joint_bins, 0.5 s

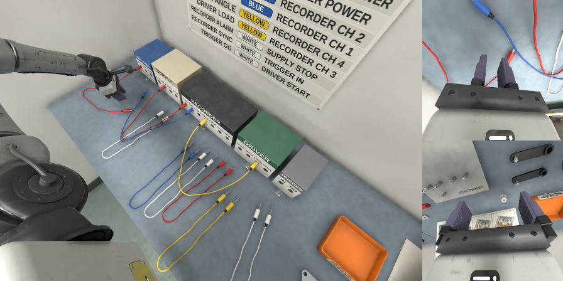R joints 8 84 -23 122 76 -81 35, 356 -446 957, 0 0 -100, 0 100 0, 94. L joints 40 102 -85 86 -66 36 -53, 261 725 890, 21 0 -98, -42 -90 -9, 24. Torso joints 380. Base. Head 50 62. Camera 201 49 1510, 30 36 -88, 77 -64 0

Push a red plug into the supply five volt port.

128 128 128 128 128 128 128 255 133 130 113 134 154 133 80 65 128 128 128 128 128 128
